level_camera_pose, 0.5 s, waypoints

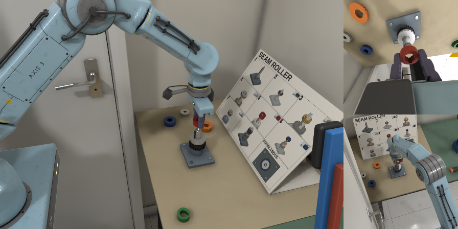R 79 515 685, 0 100 0, 24 0 -97, 34. Base. Camera 668, 0 60 80, 100 0 0
R520629421500600500524500403034 B500500500

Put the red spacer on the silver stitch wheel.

R520629422500600500524500403000
